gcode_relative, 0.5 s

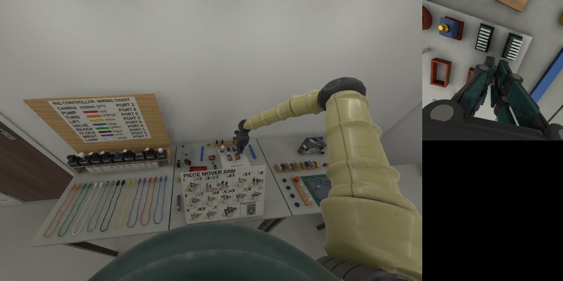R 807 -284 48, 1 0 -100, 10 -100 0, 7. Base. Head -5 45. Camera 131 -8 846, 70 -6 -71, -9 -100 0

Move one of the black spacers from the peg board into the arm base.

G91 G1 X1.1 Y1.1 Z0.0 A-0.2 B-0.3 C-0.9 S0.0
